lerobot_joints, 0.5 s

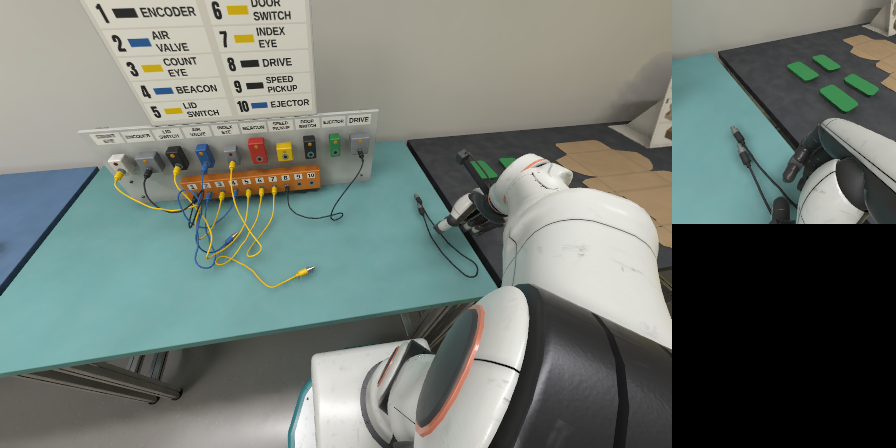R joints 43 -19 133 7 46 -2, 425 -208 892, 18 40 -90, 55 -80 -25, 10, tips 24 44 155, 25 89 157, 9 62 105, -14 57 94, -31 55 84. Torso joints 346. Base. Head -8 49. Camera 18 145 1410, 65 -9 -75, -14 -99 0
{"j1.pos": 43.5, "j2.pos": -18.9, "j3.pos": 133.1, "j4.pos": 7.5, "j5.pos": 46.3, "j6.pos": -2.3, "grip.pos": 7, "thumb_x.pos": 24.1, "thumb_y.pos": 44.1, "thumb_z.pos": 154.6, "index_x.pos": 24.6, "index_y.pos": 89.3, "index_z.pos": 156.8, "middle_x.pos": 8.8, "middle_y.pos": 61.8, "middle_z.pos": 105.4, "ring_x.pos": -14.0, "ring_y.pos": 57.0, "ring_z.pos": 93.9, "little_x.pos": -30.5, "little_y.pos": 55.2, "little_z.pos": 84.4, "t1.pos": 346.3, "forward.pos": 0.0, "left.pos": 0.0, "turn_left.pos": 0.0, "pan.pos": -7.8, "tilt.pos": 48.6}

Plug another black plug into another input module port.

{"j1.pos": 30.4, "j2.pos": -19.4, "j3.pos": 133.4, "j4.pos": -15.1, "j5.pos": 40.8, "j6.pos": 42.5, "grip.pos": 8, "thumb_x.pos": 23.4, "thumb_y.pos": 43.8, "thumb_z.pos": 154.9, "index_x.pos": 24.4, "index_y.pos": 89.4, "index_z.pos": 156.8, "middle_x.pos": 8.7, "middle_y.pos": 62.2, "middle_z.pos": 105.4, "ring_x.pos": -14.1, "ring_y.pos": 57.0, "ring_z.pos": 94.1, "little_x.pos": -30.1, "little_y.pos": 56.0, "little_z.pos": 84.2, "t1.pos": 346.3, "forward.pos": 0.1, "left.pos": 0.0, "turn_left.pos": 0.0, "pan.pos": -7.6, "tilt.pos": 48.6}
